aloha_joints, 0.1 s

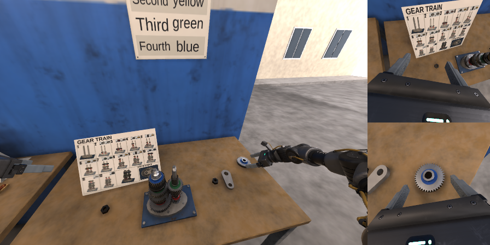R joints 79 62 -119 58 -11 37 -108, 613 -561 826, 53 45 -72, 64 -77 -1, 105. L joints 138 76 -120 122 -61 3 -66, 514 409 1116, 59 -27 -77, -41 -91 0, 88. Torso joints 726. Base. Head -11 30. Camera 138 -18 1447, 85 -17 -50, -20 -98 0
[2.403, 1.326, -2.086, 2.126, -1.069, 0.055, -1.144, 0.80, 1.371, 1.090, -2.071, 1.015, -0.185, 0.639, -1.886, 0.96, 0.726, 0.000, 0.000, 0.000, -0.199, 0.522]

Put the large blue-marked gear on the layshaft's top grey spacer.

[2.403, 1.327, -2.086, 2.126, -1.069, 0.055, -1.145, 0.80, 1.326, 1.047, -2.052, 0.967, -0.157, 0.639, -1.871, 0.96, 0.726, 0.000, 0.000, 0.000, -0.199, 0.522]
